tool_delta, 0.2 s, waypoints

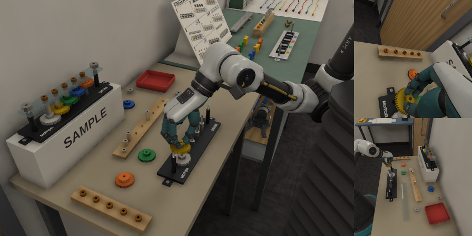R 10 492 572, -3 100 -4, -92 -4 -40, 10, tips 15 33 125, 24 56 126, 6 59 125, -10 42 56, -22 42 51. Base. Camera 608, 0 59 81, 100 0 0

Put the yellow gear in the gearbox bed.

R477482499500500516490t501509498i499495498m500495498r500500500l501499501 B500501500
